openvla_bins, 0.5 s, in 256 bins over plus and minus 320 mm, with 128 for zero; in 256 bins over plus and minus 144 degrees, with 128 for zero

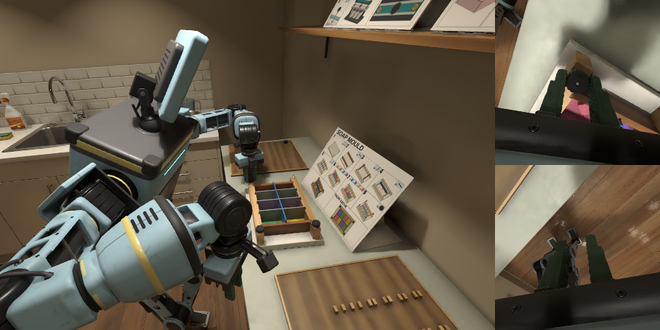R -29 251 520, 4 87 49, -38 47 -79, 22. L 13 58 1081, 5 87 49, 91 -24 33, 27. Base. Camera 674, -4 -87 -49

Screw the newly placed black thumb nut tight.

128 128 128 128 128 128 51 128 128 128 127 111 119 97 128 128 128
